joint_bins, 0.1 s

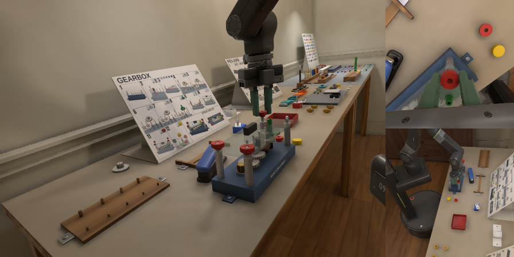R joints 42 35 99 0 46 -152, 336 -336 125, 0 0 -100, -94 -34 0, 26. Torso joints 471. Base. Camera 437 336 287, 14 -95 -28, -99 -11 -12

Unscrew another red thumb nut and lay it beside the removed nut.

128 124 126 128 134 147 36 128 128 128 128
